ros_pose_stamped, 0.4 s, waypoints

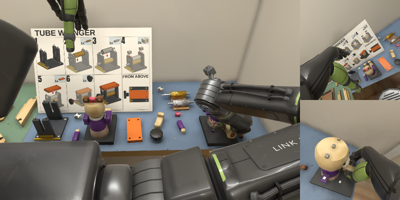R 371 -472 49, 31 -1 -95, -2 -100 0, 15, tips 15 33 124, 24 62 125, 6 64 125, -10 42 56, -22 41 51. L 355 -63 361, 0 0 -100, -100 0 0, 96, tips 15 12 123, 21 -106 124, 4 -106 125, -13 -107 122, -28 -104 102. Camera -109 -205 546, 78 -3 -62, -4 -100 0
right_pose: {position: {x: 0.3713, y: -0.4723, z: 0.0493}, orientation: {x: 0.988, y: -0.011, z: 0.155, w: 0.004}}
right_gripper: {position: 0.0149}
right_thumb: {thumb_x: 0.0153, thumb_y: 0.0329, thumb_z: 0.1240}
right_index: {index_x: 0.0239, index_y: 0.0619, index_z: 0.1250}
right_middle: {middle_x: 0.0062, middle_y: 0.0636, middle_z: 0.1254}
right_ring: {ring_x: -0.0099, ring_y: 0.0421, ring_z: 0.0565}
right_little: {little_x: -0.0217, little_y: 0.0410, little_z: 0.0512}
left_pose: {position: {x: 0.3552, y: -0.0633, z: 0.3611}, orientation: {x: -0.707, y: 0.707, z: 0.001, w: 0.000}}
left_gripper: {position: 0.0960}
left_thumb: {thumb_x: 0.0150, thumb_y: 0.0120, thumb_z: 0.1231}
left_index: {index_x: 0.0211, index_y: -0.1056, index_z: 0.1242}
left_middle: {middle_x: 0.0040, middle_y: -0.1062, middle_z: 0.1253}
left_ring: {ring_x: -0.0126, ring_y: -0.1069, ring_z: 0.1215}
left_little: {little_x: -0.0282, little_y: -0.1044, little_z: 0.1022}

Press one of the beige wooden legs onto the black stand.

right_pose: {position: {x: 0.3700, y: -0.4711, z: 0.0458}, orientation: {x: 0.985, y: -0.020, z: 0.174, w: 0.006}}
right_gripper: {position: 0.0000}
right_thumb: {thumb_x: 0.0182, thumb_y: 0.0618, thumb_z: 0.1116}
right_index: {index_x: 0.0216, index_y: 0.0485, index_z: 0.1203}
right_middle: {middle_x: 0.0054, middle_y: 0.0476, middle_z: 0.1182}
right_ring: {ring_x: -0.0104, ring_y: 0.0415, ring_z: 0.0569}
right_little: {little_x: -0.0210, little_y: 0.0402, little_z: 0.0518}
left_pose: {position: {x: 0.3550, y: -0.0639, z: 0.3611}, orientation: {x: -0.707, y: 0.707, z: 0.000, w: 0.000}}
